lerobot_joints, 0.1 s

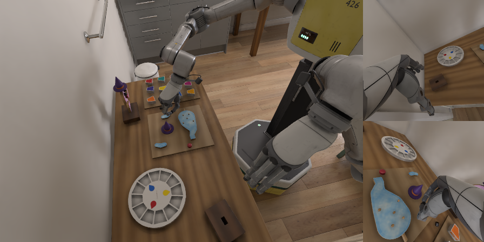R joints 43 54 -45 95 -134 60 -144, 659 -226 59, 1 0 -100, 98 18 1, 1, tips 18 38 122, 19 63 123, 7 48 69, -11 45 61. L joints 42 31 -14 122 30 -116 40, 631 238 277, 0 0 -100, -100 0 0, 104, tips 9 10 133, 25 -112 135, 6 -113 135, -11 -113 131. Torso joints 741. Camera 886 307 689, -29 -57 -77, -85 52 -7
{"right_j1.pos": 43.3, "right_j2.pos": 53.8, "right_j3.pos": -45.0, "right_j4.pos": 95.1, "right_j5.pos": -133.7, "right_j6.pos": 60.3, "right_j7.pos": -144.2, "right_grip.pos": 1, "right_thumb_x.pos": 17.7, "right_thumb_y.pos": 38.4, "right_thumb_z.pos": 121.8, "right_index_x.pos": 18.9, "right_index_y.pos": 63.2, "right_index_z.pos": 123.4, "right_middle_x.pos": 7.0, "right_middle_y.pos": 48.0, "right_middle_z.pos": 69.4, "right_ring_x.pos": -10.8, "right_ring_y.pos": 45.4, "right_ring_z.pos": 61.4, "left_j1.pos": 42.2, "left_j2.pos": 30.5, "left_j3.pos": -14.3, "left_j4.pos": 122.4, "left_j5.pos": 30.4, "left_j6.pos": -115.8, "left_j7.pos": 39.9, "left_grip.pos": 100, "left_thumb_x.pos": 8.8, "left_thumb_y.pos": 9.9, "left_thumb_z.pos": 133.1, "left_index_x.pos": 24.9, "left_index_y.pos": -112.5, "left_index_z.pos": 134.8, "left_middle_x.pos": 6.5, "left_middle_y.pos": -112.5, "left_middle_z.pos": 135.3, "left_ring_x.pos": -11.4, "left_ring_y.pos": -113.3, "left_ring_z.pos": 131.3, "t1.pos": 741.3}

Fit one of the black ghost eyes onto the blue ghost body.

{"right_j1.pos": 41.7, "right_j2.pos": 54.5, "right_j3.pos": -45.2, "right_j4.pos": 100.5, "right_j5.pos": -135.8, "right_j6.pos": 62.7, "right_j7.pos": -139.5, "right_grip.pos": 0, "right_thumb_x.pos": 16.7, "right_thumb_y.pos": 42.7, "right_thumb_z.pos": 121.0, "right_index_x.pos": 19.1, "right_index_y.pos": 58.5, "right_index_z.pos": 121.5, "right_middle_x.pos": 7.0, "right_middle_y.pos": 48.1, "right_middle_z.pos": 69.3, "right_ring_x.pos": -10.8, "right_ring_y.pos": 45.5, "right_ring_z.pos": 61.3, "left_j1.pos": 42.2, "left_j2.pos": 30.6, "left_j3.pos": -14.3, "left_j4.pos": 122.3, "left_j5.pos": 30.3, "left_j6.pos": -115.8, "left_j7.pos": 39.9, "left_grip.pos": 100, "left_thumb_x.pos": 8.8, "left_thumb_y.pos": 9.9, "left_thumb_z.pos": 133.1, "left_index_x.pos": 24.9, "left_index_y.pos": -112.5, "left_index_z.pos": 134.8, "left_middle_x.pos": 6.5, "left_middle_y.pos": -112.5, "left_middle_z.pos": 135.3, "left_ring_x.pos": -11.4, "left_ring_y.pos": -113.3, "left_ring_z.pos": 131.3, "t1.pos": 741.3}
